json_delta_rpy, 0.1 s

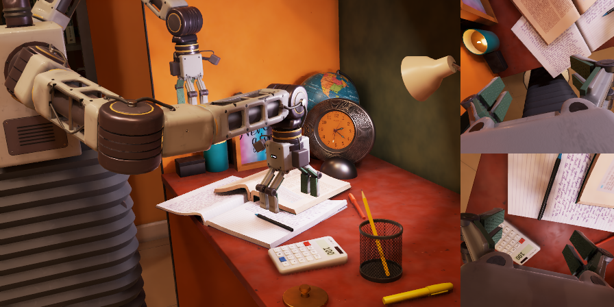R 527 -404 838, 1 0 -100, 95 30 1, 112. L 429 -10 998, 0 0 -100, 0 -100 0, 112. Camera 35 -1481 1318, 30 91 -29, 94 -34 -8

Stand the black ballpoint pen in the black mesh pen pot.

{"right": {"position": {"x": -0.1, "y": 0.0, "z": -2.1}}, "left": {"position": {"x": 0.4, "y": 0.1, "z": -2.0}}}
